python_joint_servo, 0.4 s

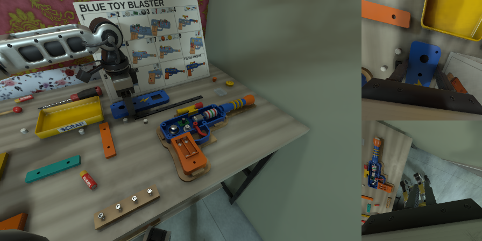R joints -5 136 37 101 -38 101 -130, 322 -269 287, 0 0 -100, -26 -97 0, 15. L joints 93 55 -90 99 -88 92 -6, 458 267 15, 0 0 -100, 77 64 0, 65. Torso joints 249. Base. Head 12 45. Camera 120 17 325, 69 15 -71, 21 -98 0
right.servo_j([-0.094, 2.375, 0.654, 1.768, -0.666, 1.771, -2.263])
right.gripper.move(0.015)
left.servo_j([1.624, 0.955, -1.573, 1.727, -1.532, 1.605, -0.108])
left.gripper.move(0.065)
torso.move(0.249)
base.move(0.000, 0.000, 0.000)
head.move(0.211, 0.785)

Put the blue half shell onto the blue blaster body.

right.servo_j([-0.096, 2.366, 0.650, 1.788, -0.674, 1.757, -2.256])
left.servo_j([1.655, 0.952, -1.560, 1.727, -1.508, 1.641, -0.104])
left.gripper.move(0.056)
torso.move(0.255)
